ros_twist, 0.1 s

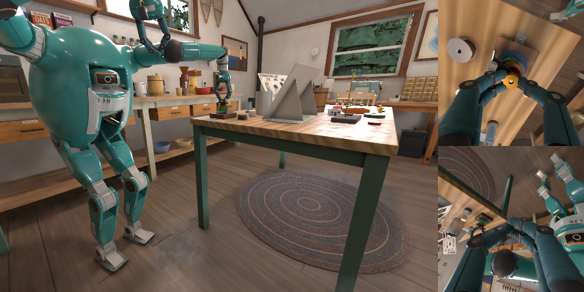R 481 -46 1063, -20 50 -84, -82 -56 -13, 0, tips 0 -4 144, 12 3 146, -12 3 146. L 491 427 891, 1 2 -100, -100 -1 -1, 16, tips 0 19 145, 12 -14 146, -12 -13 146. Base. Camera 945 -552 936, -43 86 -29, 90 44 -2

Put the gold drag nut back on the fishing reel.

right_twist: {linear: {x: 0.000, y: 0.000, z: 0.000}, angular: {x: 0.00, y: 0.00, z: 0.00}}
right_gripper: {position: 0.000}
right_thumb: {thumb_x: 0.000, thumb_y: 0.000, thumb_z: 0.000}
right_index: {index_x: 0.000, index_y: 0.000, index_z: 0.000}
right_middle: {middle_x: 0.000, middle_y: 0.000, middle_z: 0.000}
left_twist: {linear: {x: 0.000, y: 0.004, z: 0.000}, angular: {x: 0.02, y: 0.05, z: -1.98}}
left_gripper: {position: 0.001}
left_thumb: {thumb_x: 0.000, thumb_y: 0.010, thumb_z: 0.001}
left_index: {index_x: 0.000, index_y: 0.000, index_z: 0.000}
left_middle: {middle_x: 0.000, middle_y: 0.000, middle_z: 0.000}
cmd_vel: {linear: {x: 0.000, y: 0.000}, angular: {z: 0.00}}
